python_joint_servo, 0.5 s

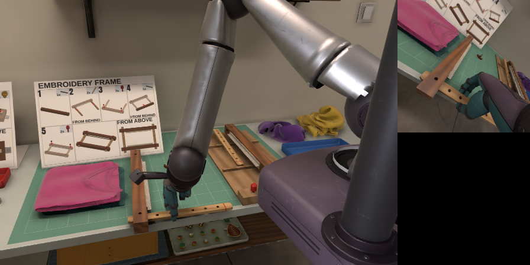R joints -25 62 27 118 63 -54 -23, 381 256 23, -1 1 -100, 99 -15 -1, 19, tips 15 29 124, 24 62 125, 5 63 125, -10 43 56, -22 42 51. Torso joints 771. Base. Camera -244 441 538, 85 -35 -40, -37 -93 2
arm.servo_j([-0.440, 1.077, 0.474, 2.051, 1.098, -0.942, -0.397])
arm.gripper.move(0.019)
arm.move_thumb(0.015, 0.029, 0.124)
arm.move_index(0.024, 0.062, 0.125)
arm.move_middle(0.005, 0.063, 0.125)
arm.move_ring(-0.010, 0.043, 0.056)
arm.move_little(-0.022, 0.042, 0.051)
torso.move(0.771)
base.move(0.000, 0.000, 0.000)

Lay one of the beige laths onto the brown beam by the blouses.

arm.servo_j([-0.445, 1.077, 0.478, 2.043, 1.116, -0.943, -0.405])
arm.gripper.move(0.003)
arm.move_thumb(0.017, 0.051, 0.117)
arm.move_index(0.022, 0.051, 0.122)
arm.move_middle(0.005, 0.052, 0.120)
arm.move_ring(-0.010, 0.044, 0.055)
arm.move_little(-0.021, 0.042, 0.051)
